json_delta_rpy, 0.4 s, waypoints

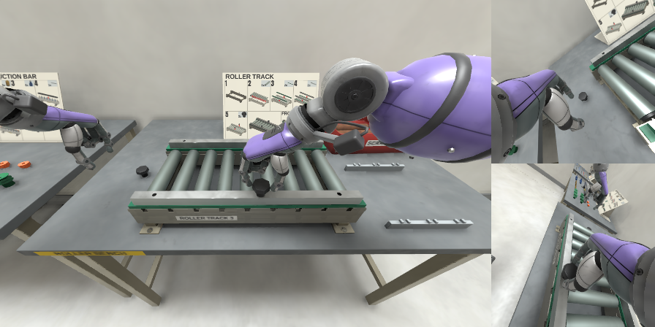R 448 -32 950, 0 0 -100, 26 97 0, 25, tips 15 19 125, 15 73 126, 6 44 70, -10 41 62. L 527 358 967, 0 0 -100, -100 -1 0, 33, tips 15 -13 124, 15 -80 126, 6 -43 74, -10 -40 66. Base. Head 0 39. Camera 202 0 1204, 78 0 -63, 0 -100 0

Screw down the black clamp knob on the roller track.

{"right": {"position": {"x": -0.1, "y": 0.0, "z": 0.1}, "rotation": {"roll": -0.1, "pitch": 0.0, "yaw": 0.0}, "grip": 0.17, "thumb": {"thumb_x": -19.3, "thumb_y": 6.7, "thumb_z": 0.1}, "index": {"index_x": 19.5, "index_y": -6.7, "index_z": 0.1}, "middle": {"middle_x": 0.0, "middle_y": 0.0, "middle_z": -0.8}, "ring": {"ring_x": 0.0, "ring_y": 0.0, "ring_z": -0.3}}, "left": {"position": {"x": -0.1, "y": 0.1, "z": -0.1}, "thumb": {"thumb_x": 0.3, "thumb_y": 0.6, "thumb_z": 0.0}, "index": {"index_x": 0.0, "index_y": -0.2, "index_z": 0.0}, "middle": {"middle_x": -0.4, "middle_y": -0.7, "middle_z": -0.7}, "ring": {"ring_x": 0.0, "ring_y": 0.0, "ring_z": -0.2}}, "base": {"forward": 0.1, "left": -0.1, "turn_left": 0.0}}
